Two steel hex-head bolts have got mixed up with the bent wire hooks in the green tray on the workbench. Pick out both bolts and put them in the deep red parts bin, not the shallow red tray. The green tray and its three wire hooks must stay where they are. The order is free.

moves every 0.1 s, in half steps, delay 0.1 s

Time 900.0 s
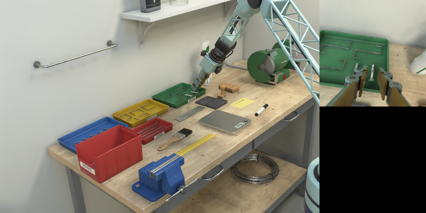C525 R540709761458581540569500572030e601565640

R488522510
R491520508
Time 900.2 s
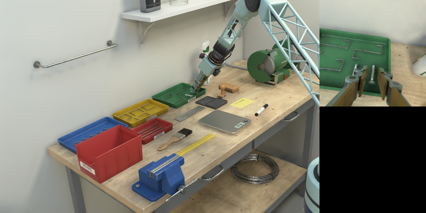C525 R538712762458581540569500572030e600568641

hold
hold
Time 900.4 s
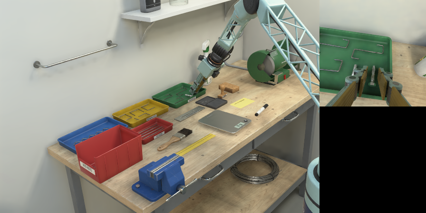C525 R538713763458581540569500572030e600569642

hold
R500500500500500500470
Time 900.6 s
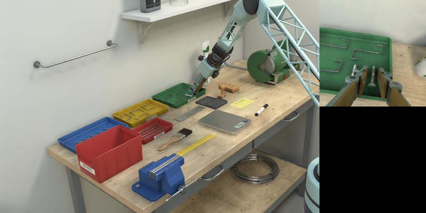C525 R537713763458581541569500572030e600569642

hold
hold
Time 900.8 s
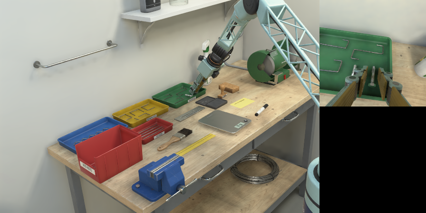C525 R537714763458581541569500572030e600569642

hold
hold
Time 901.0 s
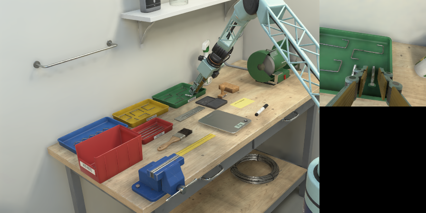C525 R537714763458581541569500572030e600569642

hold
hold
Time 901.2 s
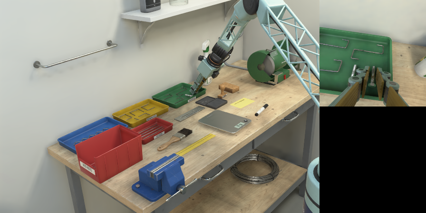C525 R537714763458581541569500572009e600569642

hold
hold
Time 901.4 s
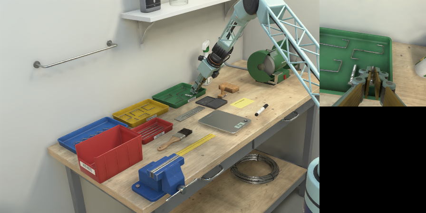C525 R537714763458581541569500572008e600569642

hold
R500484500
R500466500
R498442491500498500500
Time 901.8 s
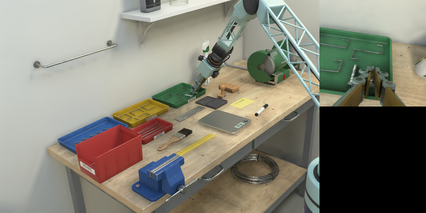C525 R537712763458581541569500572008e600567641

R492428481499496498500
R478420458499490498500
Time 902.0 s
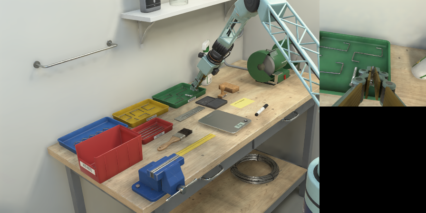C525 R537705762457581541569500573008e601563638

R467420439500486497500
R458424423500482497500
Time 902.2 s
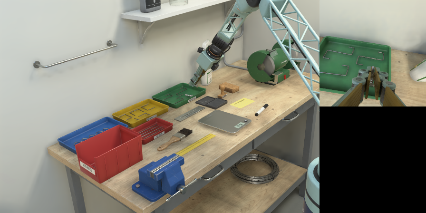C525 R535697757456581539566499575008e600555633

R455428415497478497500
R454436411496476495500
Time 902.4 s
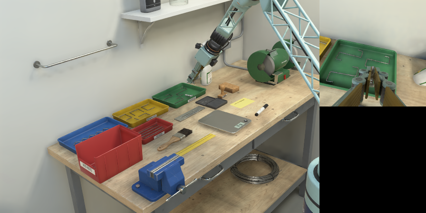C525 R530689749455581538561497579008e599548626

R451444408496476495500
R447452403497476497500
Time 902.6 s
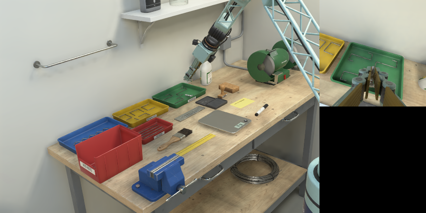C525 R526683740453581534555496584008e598542621

R446458399496476498500
R447470396495474497500
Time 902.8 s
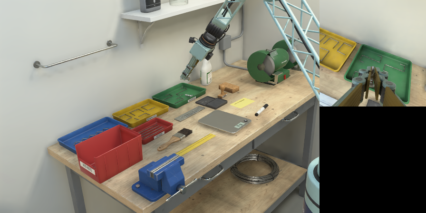C525 R520678730452582531548495588008e597537615

R447478396495474497500
R444484396493474498500
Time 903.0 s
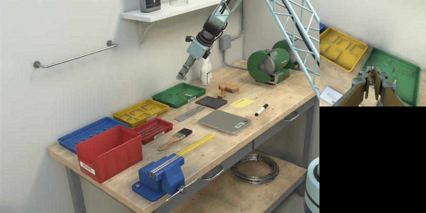C525 R515675719450583526541495591008e595533610

R444490393493472498500
R442496394493472498500
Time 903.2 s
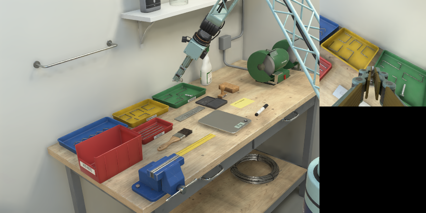C525 R509673709449583521533496594008e593530606

R444498393495472497500
R444500393495472497500
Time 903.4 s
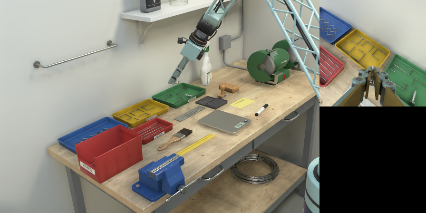C525 R505673701448584517526496596008e591529604

R443500391495472497500
R444502393493472498500
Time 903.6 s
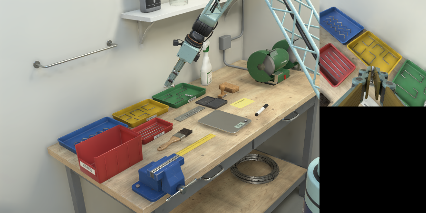C525 R498673687448585511515497599008e587526598

R444502393493470498500
R442502394494470500500
